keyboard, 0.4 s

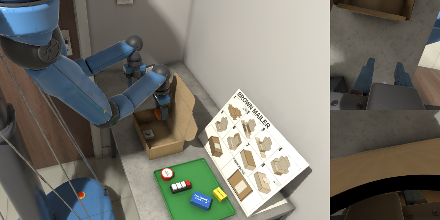R 58 821 902, 9 99 4, 38 0 -92, 53. L -76 775 1021, 3 100 -6, -93 0 -38, 40. Base. Camera 1726, 6 66 75, 100 -9 0

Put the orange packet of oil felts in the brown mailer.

R> a4 f71 w13 x9
